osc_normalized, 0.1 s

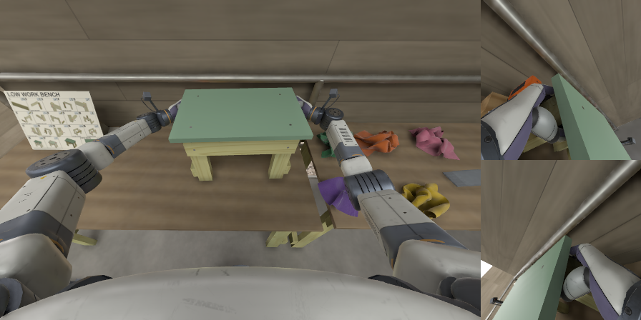R 749 -166 276, -2 100 0, 100 2 -6, 56, tips 18 18 125, 22 89 126, 2 90 131, -13 96 122, -28 100 104. L 745 169 268, 1 -100 0, -100 -1 7, 54, tips 11 -12 126, 29 -81 126, 5 -83 126, -12 -96 122, -27 -96 106. Base. Head 0 52. Camera 125 0 674, 62 0 -79, 0 -100 0

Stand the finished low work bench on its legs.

[0.000, 0.000, 0.000, 0.000, 0.000, 0.000, -0.50, -0.002, -0.076, -0.006, 0.000, 0.048, -0.012, 0.000, 0.030, -0.014, 0.000, 0.040, 0.000, 0.001, 0.010, -0.002, 0.000, 0.000, 0.000, 0.000, 0.000, 0.000, -0.47, 0.005, 0.060, -0.006, -0.012, -0.042, 0.000, -0.001, -0.048, 0.000, 0.000, -0.040, 0.000, 0.000, -0.015, -0.008, 0.000, 0.000, 0.000, 0.000, 0.000]
